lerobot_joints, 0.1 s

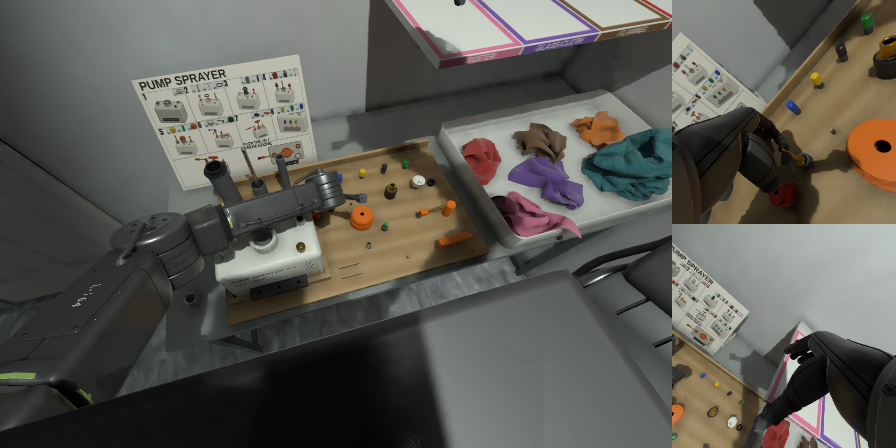R joints -17 133 33 104 109 -57 40, 518 -272 524, 0 0 -100, 100 0 0, 81, tips 13 -10 103, 18 89 104, 3 89 105, -11 90 102, -24 88 86. L joints 57 1 -93 72 22 -65 78, 519 -110 66, 0 0 -100, -99 17 0, 0, tips 15 -29 90, 16 -44 92, 6 -36 57, -8 -34 51, -17 -33 46. Torso joints 851. Base. Head -15 61. Camera 117 -19 682, 46 -12 -88, -26 -97 0
{"right_j1.pos": -17.5, "right_j2.pos": 133.4, "right_j3.pos": 32.8, "right_j4.pos": 104.3, "right_j5.pos": 109.0, "right_j6.pos": -57.3, "right_j7.pos": 39.9, "right_grip.pos": 100, "right_thumb_x.pos": 12.5, "right_thumb_y.pos": -10.3, "right_thumb_z.pos": 103.3, "right_index_x.pos": 17.8, "right_index_y.pos": 89.0, "right_index_z.pos": 104.3, "right_middle_x.pos": 3.3, "right_middle_y.pos": 89.5, "right_middle_z.pos": 105.3, "right_ring_x.pos": -10.6, "right_ring_y.pos": 89.9, "right_ring_z.pos": 102.2, "right_little_x.pos": -23.7, "right_little_y.pos": 87.8, "right_little_z.pos": 85.8, "left_j1.pos": 56.9, "left_j2.pos": 0.9, "left_j3.pos": -92.7, "left_j4.pos": 71.7, "left_j5.pos": 21.6, "left_j6.pos": -65.3, "left_j7.pos": 78.0, "left_grip.pos": 0, "left_thumb_x.pos": 14.8, "left_thumb_y.pos": -29.4, "left_thumb_z.pos": 90.0, "left_index_x.pos": 16.2, "left_index_y.pos": -43.8, "left_index_z.pos": 91.7, "left_middle_x.pos": 5.8, "left_middle_y.pos": -36.4, "left_middle_z.pos": 56.9, "left_ring_x.pos": -8.3, "left_ring_y.pos": -33.7, "left_ring_z.pos": 51.3, "left_little_x.pos": -17.5, "left_little_y.pos": -32.8, "left_little_z.pos": 46.5, "t1.pos": 850.8, "forward.pos": 0.0, "left.pos": 0.0, "turn_left.pos": 0.0, "pan.pos": -15.1, "tilt.pos": 61.2}

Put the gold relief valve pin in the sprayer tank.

{"right_j1.pos": -17.5, "right_j2.pos": 133.4, "right_j3.pos": 32.8, "right_j4.pos": 104.3, "right_j5.pos": 109.0, "right_j6.pos": -57.3, "right_j7.pos": 39.9, "right_grip.pos": 100, "right_thumb_x.pos": 12.5, "right_thumb_y.pos": -10.3, "right_thumb_z.pos": 103.3, "right_index_x.pos": 17.8, "right_index_y.pos": 89.0, "right_index_z.pos": 104.3, "right_middle_x.pos": 3.3, "right_middle_y.pos": 89.5, "right_middle_z.pos": 105.3, "right_ring_x.pos": -10.6, "right_ring_y.pos": 89.9, "right_ring_z.pos": 102.2, "right_little_x.pos": -23.7, "right_little_y.pos": 87.8, "right_little_z.pos": 85.8, "left_j1.pos": 57.4, "left_j2.pos": 1.2, "left_j3.pos": -92.3, "left_j4.pos": 72.8, "left_j5.pos": 22.2, "left_j6.pos": -66.2, "left_j7.pos": 77.6, "left_grip.pos": 1, "left_thumb_x.pos": 15.3, "left_thumb_y.pos": -32.2, "left_thumb_z.pos": 88.2, "left_index_x.pos": 16.8, "left_index_y.pos": -40.3, "left_index_z.pos": 89.9, "left_middle_x.pos": 5.8, "left_middle_y.pos": -37.4, "left_middle_z.pos": 55.9, "left_ring_x.pos": -8.3, "left_ring_y.pos": -34.7, "left_ring_z.pos": 50.3, "left_little_x.pos": -17.5, "left_little_y.pos": -33.8, "left_little_z.pos": 45.5, "t1.pos": 850.8, "forward.pos": 0.0, "left.pos": 0.1, "turn_left.pos": 0.0, "pan.pos": -15.1, "tilt.pos": 61.2}
